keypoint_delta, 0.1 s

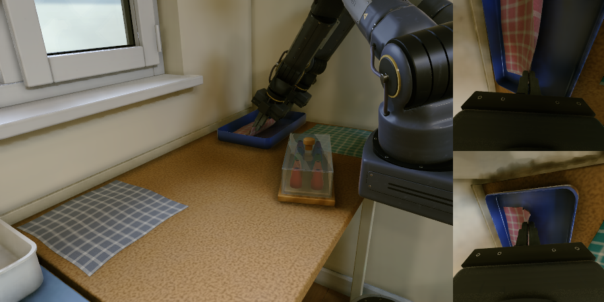R 204 349 1238, -42 86 30, 70 51 -50, 3. L 91 347 1076, -42 86 30, 70 52 -50, 2. Base. Camera 397, -2 37 93, 100 4 0

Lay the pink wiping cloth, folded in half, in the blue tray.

R508509494498498502504502498 L509509493498499503505504498 B500500500
